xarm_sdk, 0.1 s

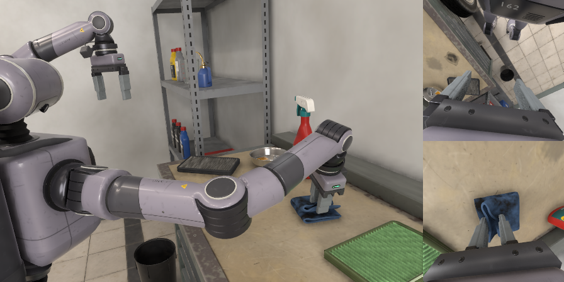R 374 -669 41, 30 14 -94, 77 54 33, 26. L 336 -63 326, 0 0 -100, 0 100 0, 94. Camera -318 -740 421, 85 45 -29, 45 -89 -8
right.set_servo_cartesian([374.2, -669.4, 40.7, 160.8, 3.3, 123.8])
right.set_gripper_position(236)
left.set_servo_cartesian([335.5, -63.4, 325.5, -180.0, 0.0, -180.0])
left.set_gripper_position(850)

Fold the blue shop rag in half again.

right.set_servo_cartesian([363.2, -676.2, 51.7, 161.3, 2.8, 123.9])
right.set_gripper_position(363)
left.set_servo_cartesian([335.6, -63.4, 325.5, -180.0, 0.1, -180.0])
